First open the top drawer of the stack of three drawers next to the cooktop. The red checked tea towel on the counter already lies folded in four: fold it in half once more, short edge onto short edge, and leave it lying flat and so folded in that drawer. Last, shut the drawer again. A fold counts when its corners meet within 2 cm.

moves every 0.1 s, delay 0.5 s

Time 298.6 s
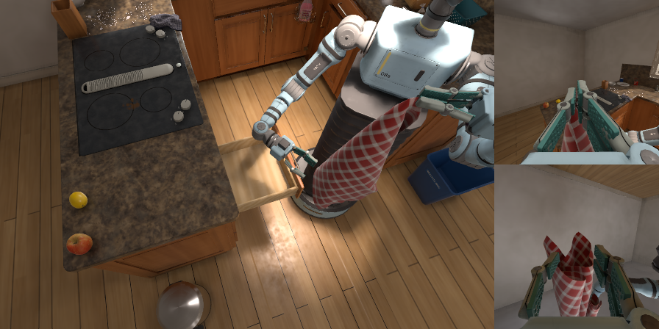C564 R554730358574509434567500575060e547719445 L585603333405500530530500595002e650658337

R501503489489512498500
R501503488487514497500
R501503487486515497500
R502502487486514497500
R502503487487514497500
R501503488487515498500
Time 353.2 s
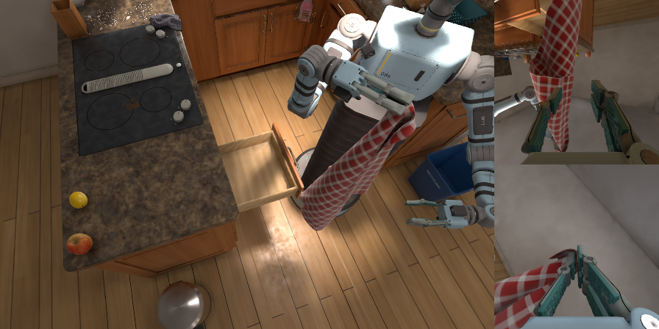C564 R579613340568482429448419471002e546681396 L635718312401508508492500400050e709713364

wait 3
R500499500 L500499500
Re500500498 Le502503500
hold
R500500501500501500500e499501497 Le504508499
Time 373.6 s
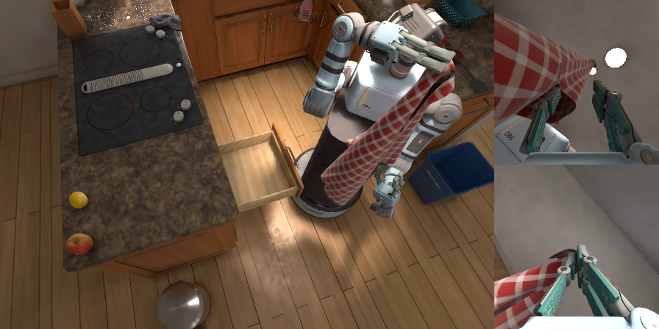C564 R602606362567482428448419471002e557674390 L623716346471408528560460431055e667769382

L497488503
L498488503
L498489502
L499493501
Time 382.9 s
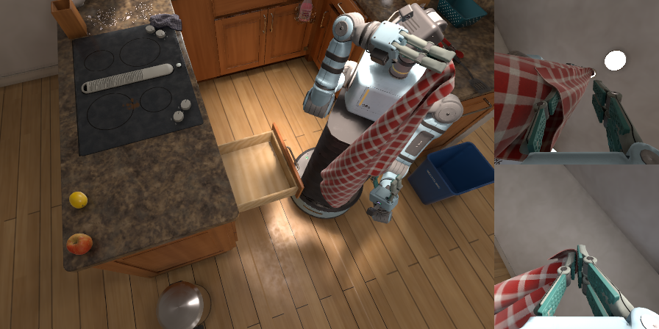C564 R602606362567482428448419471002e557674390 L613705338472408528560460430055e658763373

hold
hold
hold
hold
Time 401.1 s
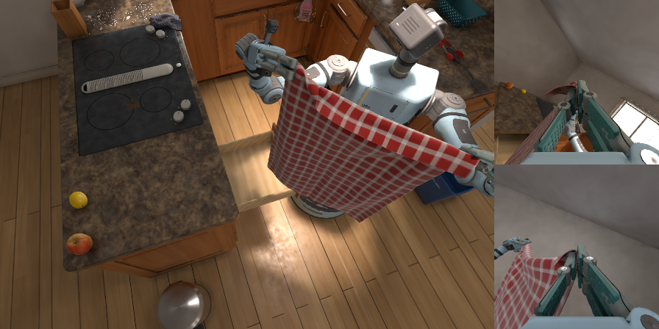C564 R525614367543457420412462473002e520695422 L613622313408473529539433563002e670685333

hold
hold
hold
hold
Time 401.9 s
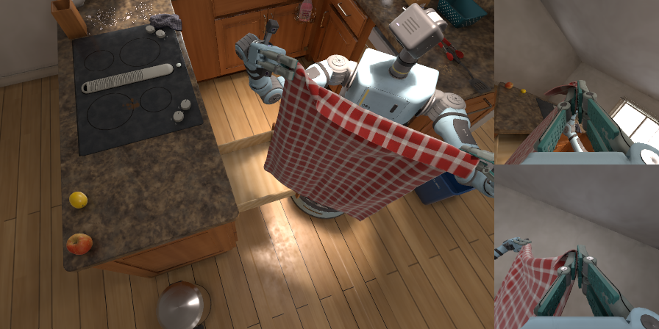C564 R525614366543457420412462473002e520695422 L613622313408473529539433563002e670685333

hold
hold
hold
hold
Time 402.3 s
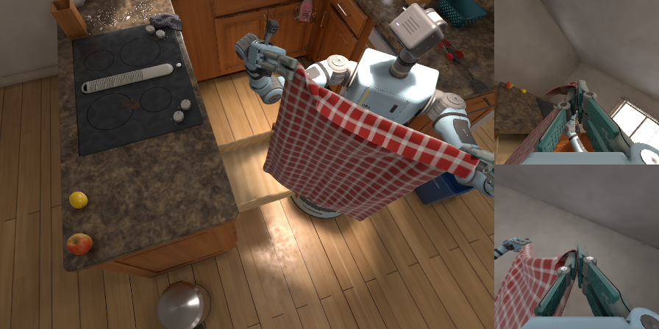C564 R525614366543457420412462473002e520695422 L613622313408473529539433563002e670685333

hold
hold
hold
hold
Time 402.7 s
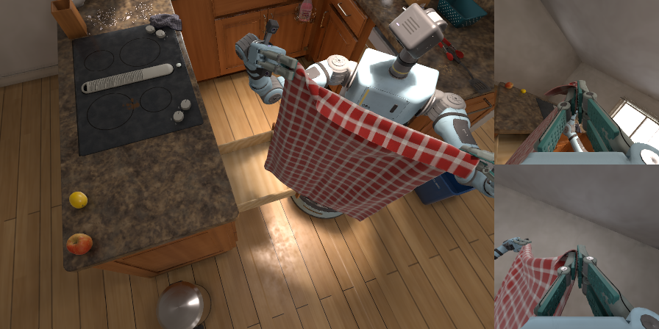C564 R525614366543457420412462473002e520695422 L613622313408473529539433563002e670685333

hold
hold
hold
hold
hold
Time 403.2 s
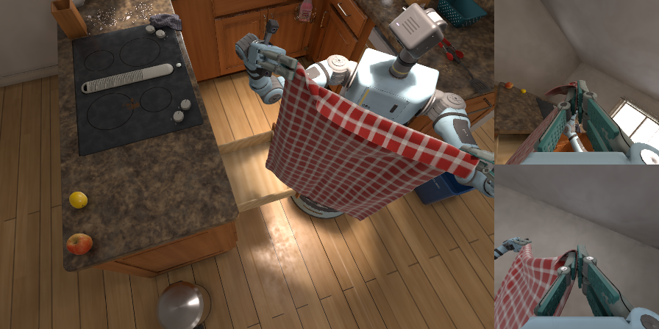C564 R525614366543457420412462473002e520695422 L613622313408473529539433563002e670685333

hold
R498498500500501500500 L491508503504500498500
R496497500499502500500 L482516506508499497500
R494496500499503500500 L478521507510499497500
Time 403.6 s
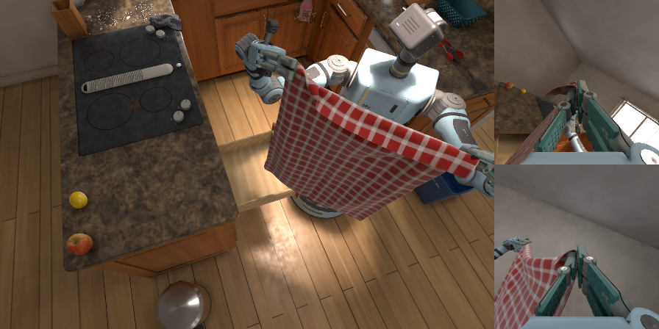C564 R525614366543457420412462473002e520695422 L613622313408473529539433563002e670685333

R492495500498504500500 L478522506510500497500
R492495500498505500500 L478523506510501497500
R492495500498506500500 L479523507510500496500
R491494501498506501500 L480523507510500496500
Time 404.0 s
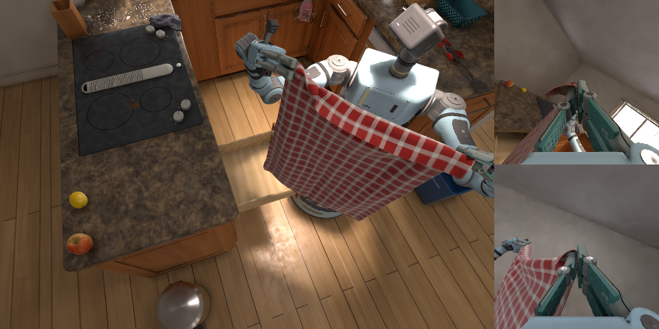C564 R524614366542457420412461474002e520694422 L611624313407474527538430561002e670686333

R490494501498506501500 L480522507509500496500
R491494501498507500500 L479522506510500496500
R491494500497507500500 L478522506510500496500
R491494500497506501500 L478522506510500497500
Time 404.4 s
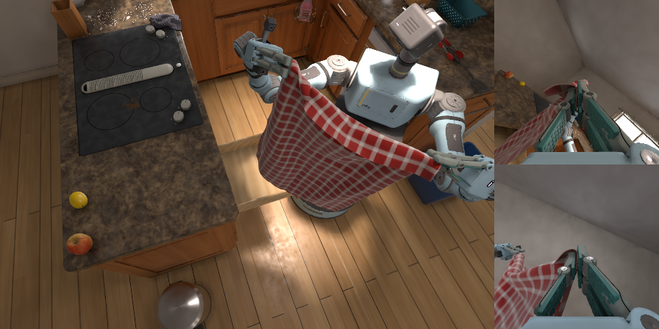C564 R521612366538456419410460480002e520693422 L601633316406474522534420550002e665699332

R490494500498506501500 L479522506510500497500
R491495500498506500500 L479522506510500496500
R492495500498505500500 L478522506510499496500
R493495500498505500500 L478522506510499496500
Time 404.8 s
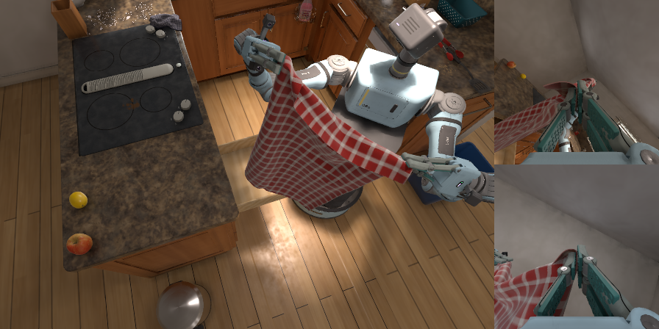C564 R517610366531454417409459489002e520692423 L592643319405476518529412538002e659709334

R493496500498504500500 L479522507510500496500
R495497500499503500500 L480521506510500496500
R497497500499503501500 L482519506509499497500
L489511504505499498500
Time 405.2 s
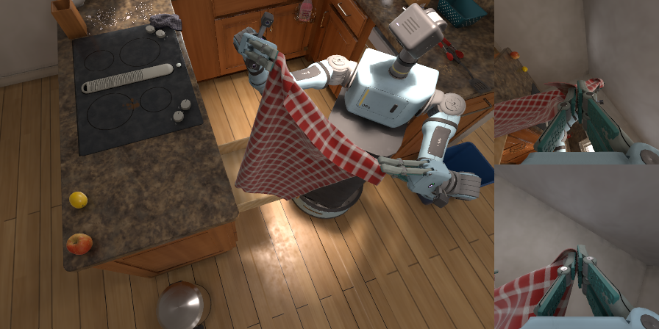C564 R513608366524451416409458498002e520691423 L583653321403478513525406524002e652717339

R500499501
hold
hold
hold
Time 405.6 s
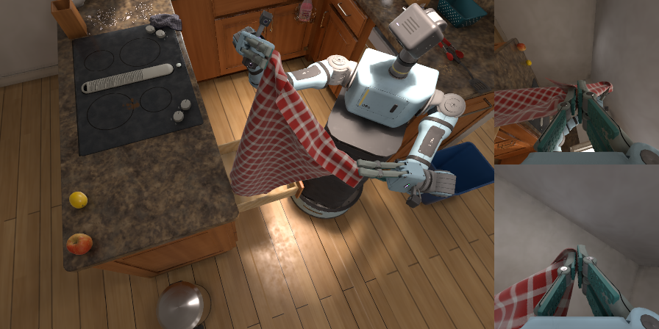C564 R510606366520450416410457503002e520690422 L573662324402481510520403510002e645724345

hold
hold
L501500500
hold
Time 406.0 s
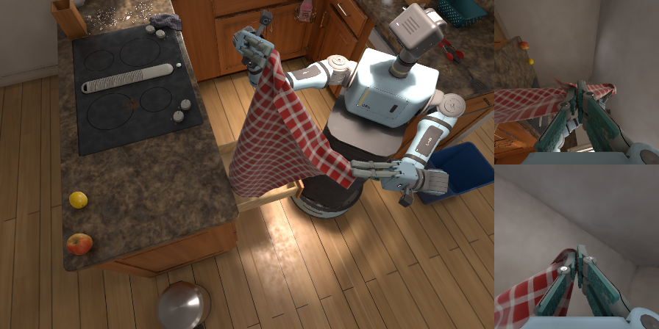C564 R510606366520450416410457505002e520690422 L572664325402482508519402508002e642725347

hold
hold
L500499500
R501496500e500496500 L500496500e500496499
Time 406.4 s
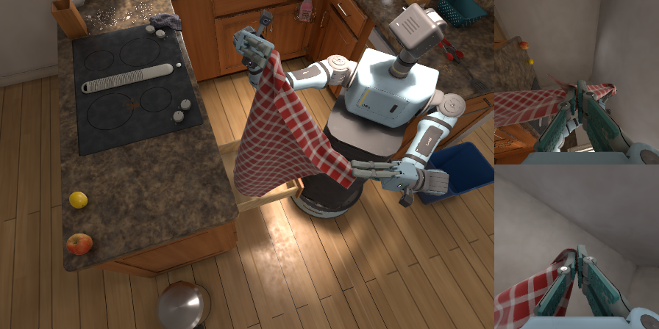C564 R510606366520450416410457505002e520690422 L572664324402482508519402508002e642725347

R501489500e500490500 L500490500e500490499
R501482500e500483500 L501483500e500482500
R501476500e500477500 L501476500e500476499
R501472501e501472499 L501472501e500473499
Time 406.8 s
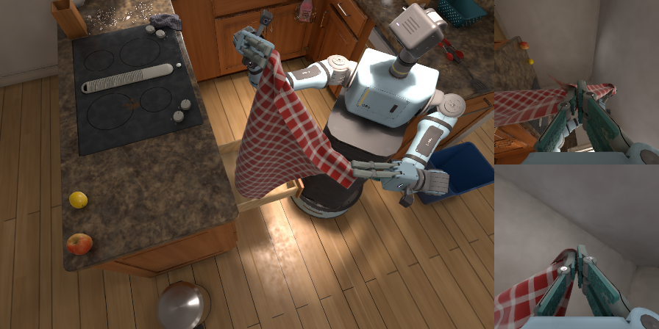C564 R510606366520450416410457505002e520690422 L572664324402482508519402508002e643725347

R500471501e502471499 L501472501e500472498
R500475500e501476499 L500476500e500476499
R500479500e500480500 L500479500e500479500
R500480500e500481500 L500479500e500479500
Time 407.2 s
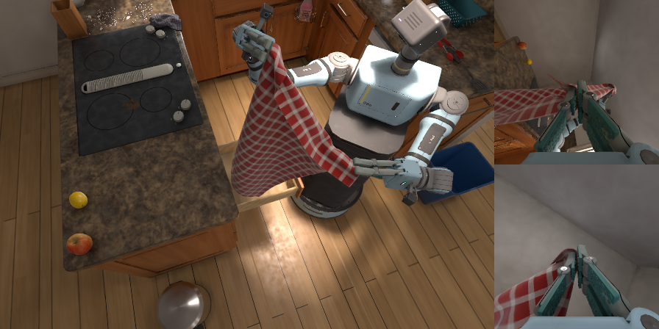C564 R510600366520450416410457505002e521686422 L572658324402482508519402508002e642721347

R500481500e500481500 L501481500e500480500
R501481500e500481500 L501481500e501481500
R501480500e500481500 L501481501e500481500
R501480500e500481500 L500481501e500480500
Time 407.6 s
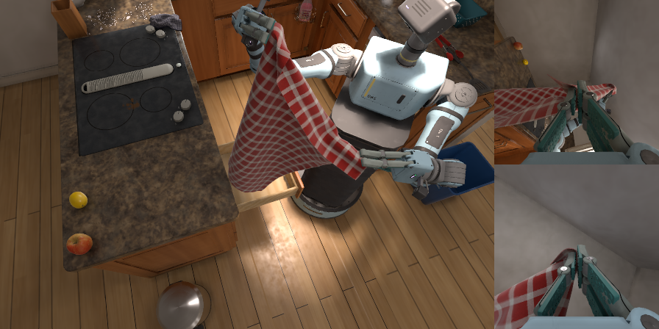C564 R510589366520450416410457505002e521674422 L572647324402482508519402508002e642710346

R501480500e499481501 L500481500e500480500
R500484500e498485502 L500484500e501482501
R500491501e498492503 L501490500e501489501
hold
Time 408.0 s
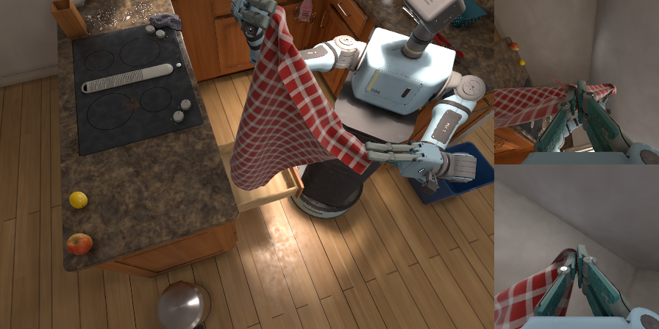C564 R510581366520450416410457505002e521666422 L572639324402482508519402508002e642702346

R500500500 L500500500
hold
hold
hold
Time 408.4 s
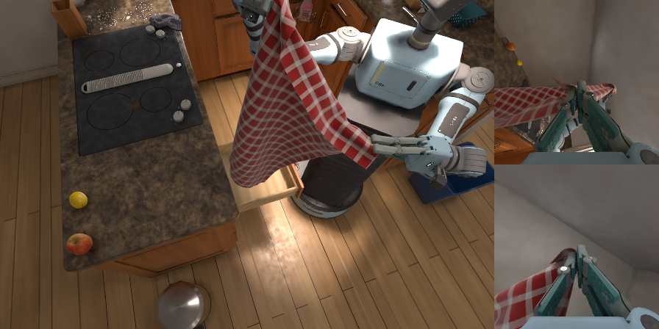C564 R510573366519450416410457505002e521658422 L572631324402482508519402508002e642694346

hold
R491502497499504500500 L494503501500500499500
R481505494499508501500 L487508501
R476507492498511501500 L482509500500500498500
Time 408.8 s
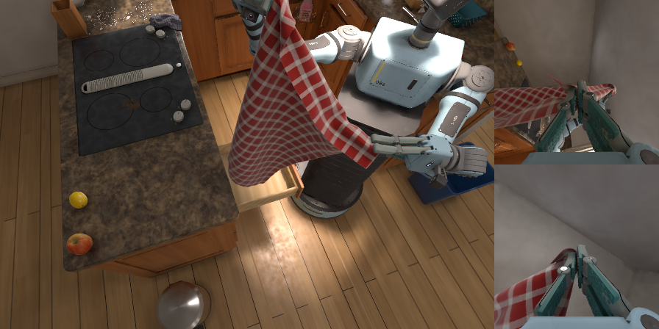C564 R510573366520450416410457505002e520658422 L572631324402482508519402508002e643693347

R475508492498511501500 L482508500500499498500
R476509493499511501500 L484508500
R477508493499511501500 L486508500500499498500
R478507493498511501500 L486508501
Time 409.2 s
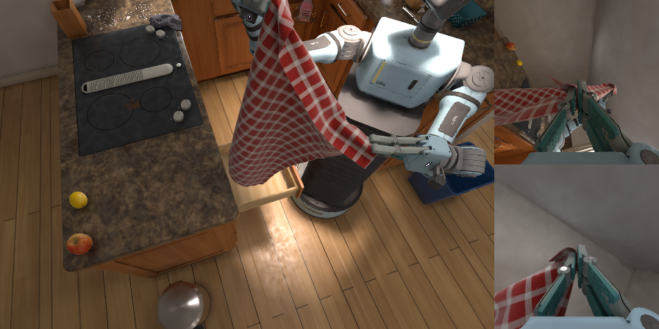C564 R508574365517449416410456508002e520658422 L570632325402482509518402508002e642693347

R477507492498511501500 L486508501500499498500
R476507492498511501500 L485508500
R476508492499511501500 L484509499500499498500
R476509493499512501500 L484509500
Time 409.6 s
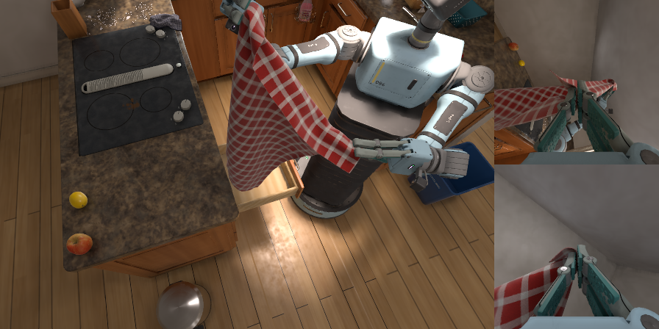C564 R497578362505448415414455522002e520660422 L562636324402484508517402508002e638693350

R476509493498512500500 L484508500500499498500
R477507493498511500500 L484508500500499498500
R476507492498511501500 L485508500500499498500
R477507492499511501500 L486508500500499498500
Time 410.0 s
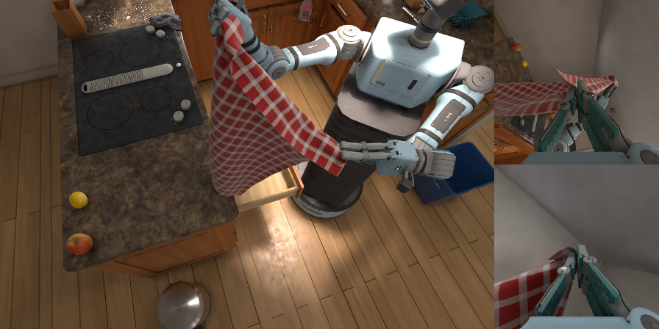C564 R487581359493446416419454536002e520662421 L556640324401486507514401508002e634693353

R479507493499510501500 L487507500
R487504496499506500500 L493505501
hold
L501500500
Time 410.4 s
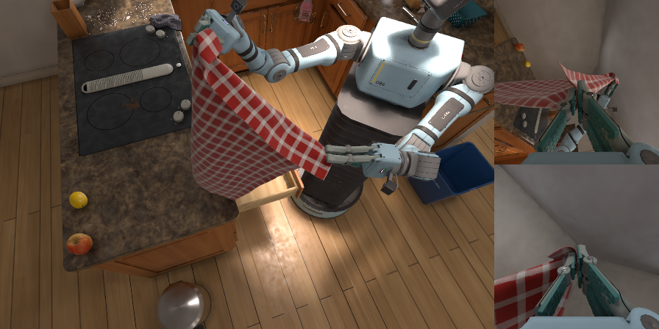C564 R477585355481444420426454550002e521664420 L548644324401489507512401508002e631691355

hold
hold
L501499500
hold
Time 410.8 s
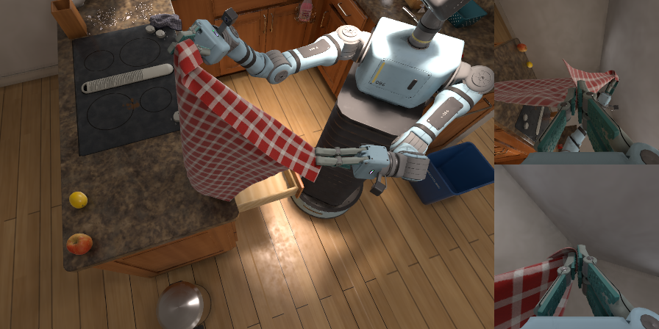C564 R469588353473442423433454558002e522663418 L544646325401490506510401508002e629691357

hold
R501499500
hold
hold
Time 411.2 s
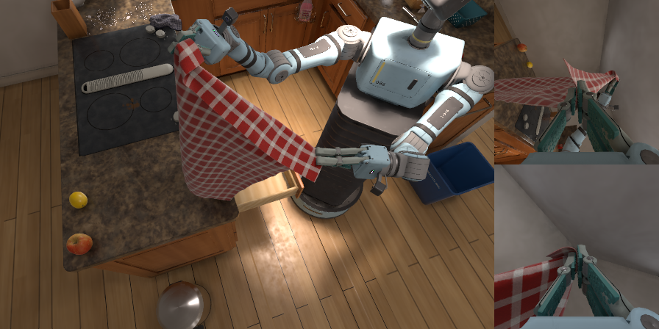C564 R470587353473442423433454558002e522663418 L544646324401490506510401508002e629691357

hold
R500499500
hold
hold
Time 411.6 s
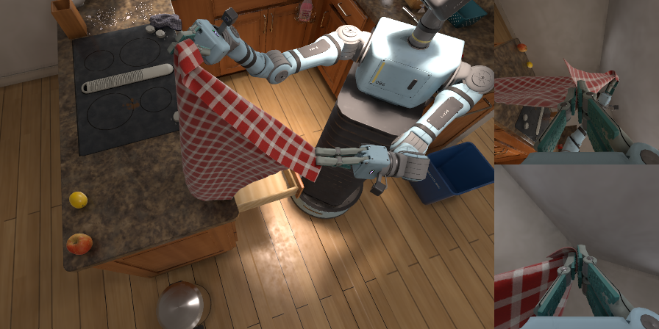C564 R470587353473442423433454558002e522663418 L544646324401490506510401508002e629690357

hold
hold
hold
hold
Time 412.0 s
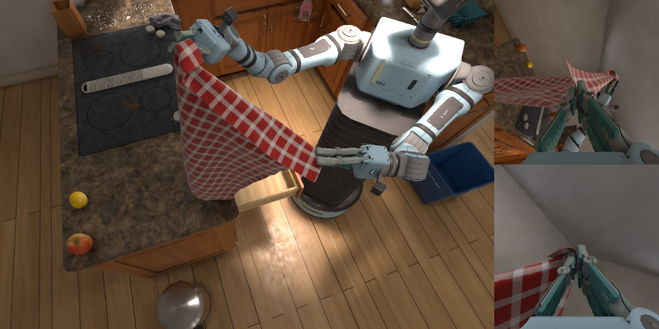C564 R470587353473442423433454558002e522663418 L544646324401490506510401508002e629690357

hold
hold
hold
hold
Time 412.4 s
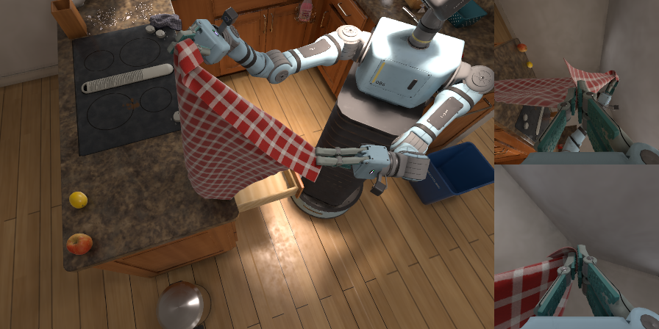C564 R470587353473442423433454558002e522663418 L544646324401490506510401508002e629690357

hold
hold
hold
hold
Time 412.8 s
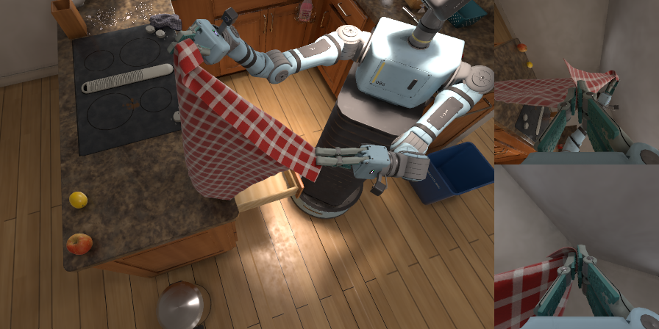C564 R470587353473442423433454558002e522663418 L544646324401490506510401508002e629690357

hold
hold
hold
hold
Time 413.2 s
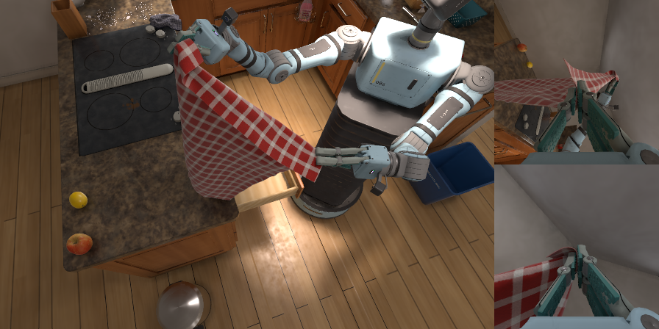C564 R470587353473442423433454558002e522663418 L544646324401490506510401508002e629690357

hold
hold
hold
hold
